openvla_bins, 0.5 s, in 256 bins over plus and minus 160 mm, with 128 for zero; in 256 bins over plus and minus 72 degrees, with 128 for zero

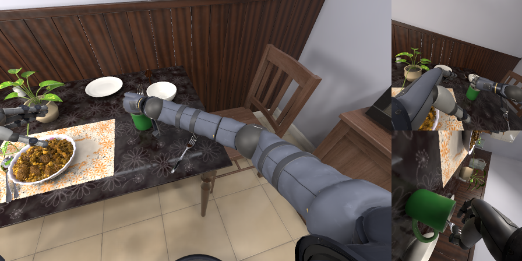R -242 -121 743, -7 -39 92, -99 10 -3, 11, tips 18 28 107, 18 65 107, 7 43 74, -10 40 66, -22 39 59. L -413 -13 471, 72 3 69, 38 81 -44, 96, tips 15 12 123, 21 -106 124, 4 -106 125, -13 -107 122, -28 -104 102. Camera 581, 0 -67 -74

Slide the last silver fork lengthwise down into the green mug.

134 131 84 127 126 128 33 127 128 128 127 129 128 128 128 128 128 128 128 128 128 128 128 128 128 128 128 128 255 128 128 128 128 128 128 128 128 128 128 128 128 128 128 128
